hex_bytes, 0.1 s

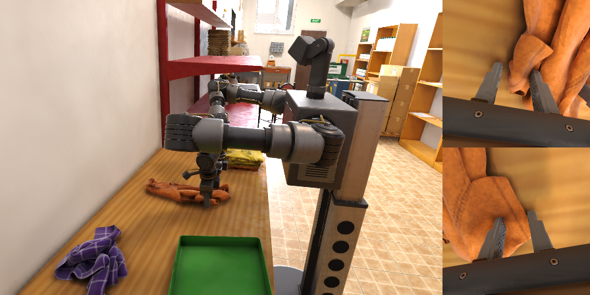R 3 593 1067, -2 99 -14, 13 14 98, 32. L -28 590 929, 2 98 17, 12 -17 98, 40. Base. Camera 1414, 2 36 93, 100 -4 0

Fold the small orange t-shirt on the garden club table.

7F880581E800800800B5B8027FE811800800800A3C800800800
